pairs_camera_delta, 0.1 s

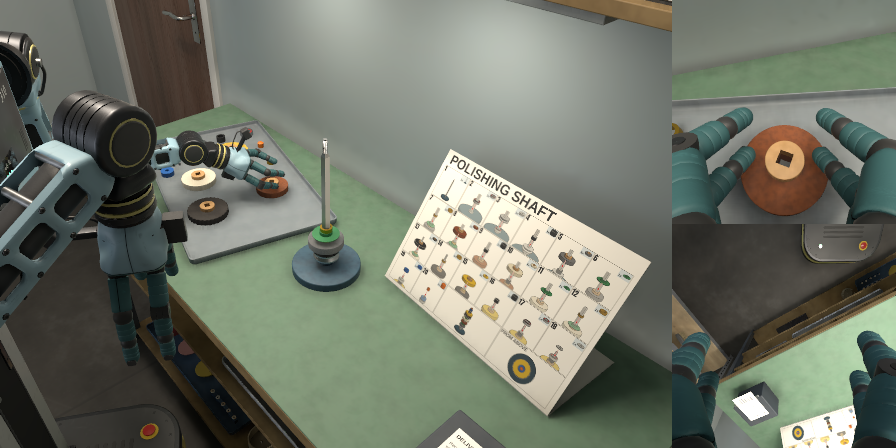R -210 94 637, 0 80 60, -20 -59 78, 112, tips 19 -66 131, 19 66 131, -19 66 131, -19 -66 131. L -163 -132 1431, 81 21 55, 35 57 -75, 49, tips 19 33 131, 19 -32 131, -19 -33 131, -19 33 131. Base. Camera 812, 0 -80 -60

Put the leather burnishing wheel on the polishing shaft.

R: position x=+0 y=+0 z=+0 | L: position x=+0 y=+7 z=+5 rotation rx=+0.0 ry=-0.1 rz=+0.0 grip=+1 thumb thumb_x=+0 thumb_y=+0 thumb_z=+0 index index_x=+0 index_y=+0 index_z=+0 middle middle_x=+0 middle_y=+0 middle_z=-1 ring ring_x=+0 ring_y=+0 ring_z=+0 | base forward=+0 left=+0 turn_left=+0.0
